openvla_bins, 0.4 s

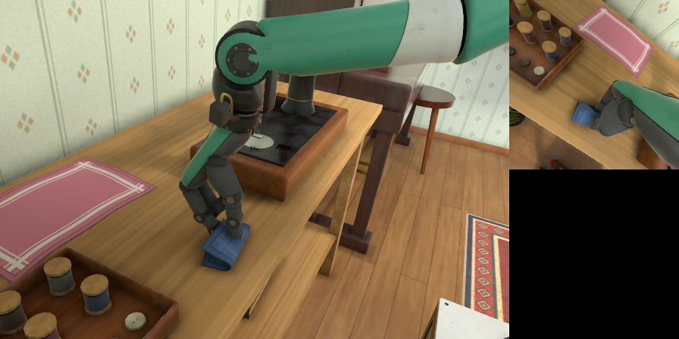R -32 93 606, 39 89 24, -83 21 52, 0, tips 21 58 152, 23 78 154, 9 55 79. Camera 424, 8 -86 -50

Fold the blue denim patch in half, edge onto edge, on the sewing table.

127 129 129 129 128 131 14 127 101 133 126 139 131 128 127 138
